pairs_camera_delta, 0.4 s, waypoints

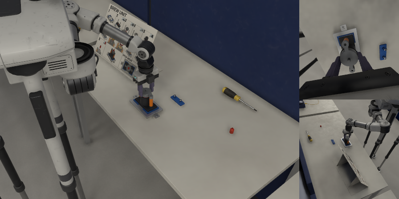R -17 -38 1391, 0 75 66, 82 -38 43, 51. Base. Camera 988, 0 -75 -66

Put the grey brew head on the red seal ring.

position x=+0 y=-1 z=-1 grip=+11 | base forward=+1 left=+0 turn_left=+0.0
